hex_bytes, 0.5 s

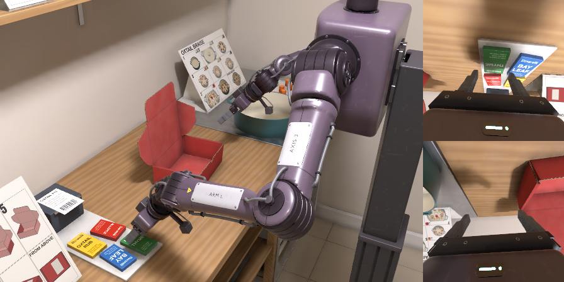R 72 739 1529, -61 74 27, -40 0 -92, 110. L -186 826 967, -48 83 28, -51 0 -86, 69. Base. Camera 885, 1 49 87, 100 -2 0

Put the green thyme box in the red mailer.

7FF7F77FB80080080000080B7FF8027FE81780A5F7800800800
